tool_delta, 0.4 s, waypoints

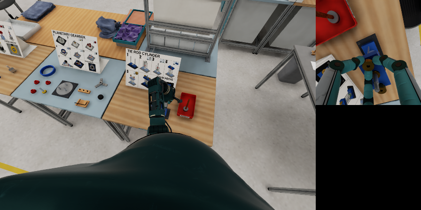R 56 762 450, 1 100 1, -93 1 -36, 22, tips 0 -19 153, 16 9 153, -18 10 153. Base. Camera 1720, 0 87 50, 100 0 0

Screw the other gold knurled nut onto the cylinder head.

R500500500500500512498t500532479i463479469m537478469 B500500500
